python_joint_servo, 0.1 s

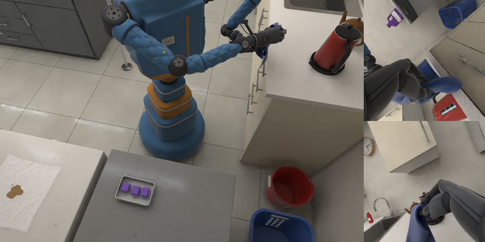R joints 73 -19 -83 68 -155 8 -78, 375 401 1177, -37 87 -31, 79 48 40, 0, tips 17 37 125, 24 51 125, 6 52 125, -13 48 121. L joints 58 81 -148 126 99 104 -131, 259 460 950, 71 71 3, -71 71 0, 4, tips 17 -31 125, 24 -51 125, 6 -52 126, -13 -48 121. Torso joints 421. Camera 939 -480 1888, -45 28 -85, 54 84 -1
right.servo_j([1.278, -0.339, -1.447, 1.186, -2.709, 0.136, -1.362])
right.gripper.move(0.000)
right.move_thumb(0.017, 0.037, 0.125)
right.move_index(0.024, 0.051, 0.125)
right.move_middle(0.006, 0.052, 0.125)
right.move_ring(-0.013, 0.048, 0.121)
left.servo_j([1.006, 1.406, -2.577, 2.199, 1.731, 1.811, -2.294])
left.gripper.move(0.004)
left.move_thumb(0.017, -0.031, 0.125)
left.move_index(0.024, -0.051, 0.125)
left.move_middle(0.006, -0.052, 0.126)
left.move_ring(-0.013, -0.048, 0.121)
torso.move(0.421)

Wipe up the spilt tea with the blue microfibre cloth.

right.gripper.move(0.001)
right.move_thumb(0.020, 0.061, 0.116)
right.move_index(0.023, 0.039, 0.120)
right.move_middle(0.006, 0.044, 0.122)
right.move_ring(-0.012, 0.048, 0.121)
left.servo_j([1.005, 1.405, -2.577, 2.199, 1.732, 1.813, -2.295])
left.gripper.move(0.000)
left.move_thumb(0.019, -0.057, 0.116)
left.move_index(0.023, -0.038, 0.120)
left.move_middle(0.006, -0.045, 0.122)
